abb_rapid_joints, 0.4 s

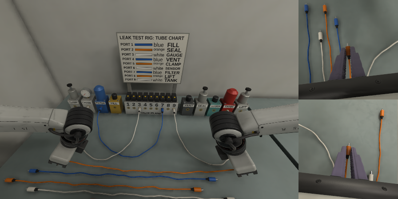R joints 105 43 -125 123 -101 96 -10, 357 -325 55, -1 -54 -84, -100 3 0, 12. L joints 96 44 -114 118 -107 101 -19, 391 318 53, 4 54 -84, 100 -7 0, 12. Torso joints 385. Base. Head 0 38. Camera 156 0 517, 79 0 -62, 0 -100 0
T_ROB_R: MoveAbsJ [104.7,43.2,-125.2,122.7,-100.5,95.5,-9.9], vmax, fine, tool0;
T_ROB_R: g_MoveTo 11.5;
T_ROB_L: MoveAbsJ [95.6,44.1,-114.3,118.1,-107.2,101.1,-18.9], vmax, fine, tool0;
T_ROB_L: g_MoveTo 11.6;
Set_torso [385.2];
Set_base [0.0,0.0,0.0];
Set_head [-0.1,38.1];

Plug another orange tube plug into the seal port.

T_ROB_R: MoveAbsJ [109.7,43.5,-123.2,123.7,-101.6,96.6,-22.2], vmax, fine, tool0;
T_ROB_R: g_MoveTo 0.3;
T_ROB_L: MoveAbsJ [100.0,42.0,-111.8,118.2,-107.0,101.7,-30.0], vmax, fine, tool0;
T_ROB_L: g_MoveTo 0.1;
Set_base [0.1,0.0,0.0];
Set_head [0.0,38.1];
